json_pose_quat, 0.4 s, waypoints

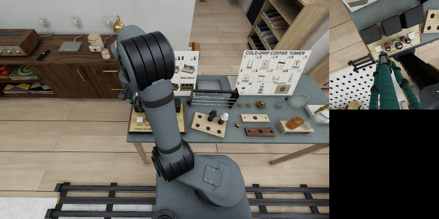R 417 298 242, 0 0 -100, 37 -93 0, 41. Base. Camera 10 169 829, 53 1 -85, 1 -100 0
{"arm": {"position": [0.417, 0.298, 0.242], "rotation": [0.001, 0.982, 0.188, -0.001], "gripper": 0.041}, "base": [0.000, 0.000, 0.000]}

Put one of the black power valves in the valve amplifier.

{"arm": {"position": [0.415, 0.320, 0.212], "rotation": [-0.002, 0.982, 0.190, 0.003], "gripper": 0.035}, "base": [0.000, -0.001, 0.000]}
